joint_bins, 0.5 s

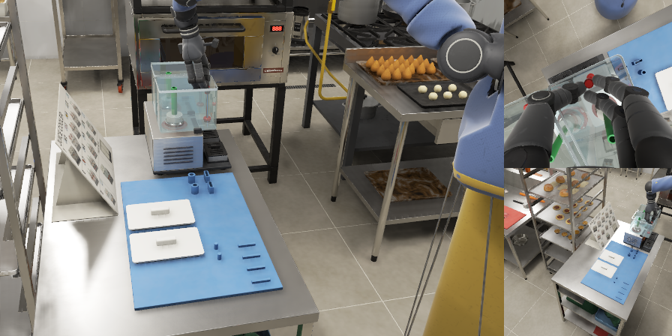R joints 16 124 -70 81 -61 46 42, 128 -1025 290, -17 20 -97, 94 32 -10, 1, tips 0 -14 176, 15 16 178, -15 3 175. Torso joints 836. Base. Camera 1535 -42 1000, -75 -42 -51, -51 86 6

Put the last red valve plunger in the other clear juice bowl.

129 127 127 128 129 127 129 0 128 128 128 128 128 128 128 128 128 128 128 128 128
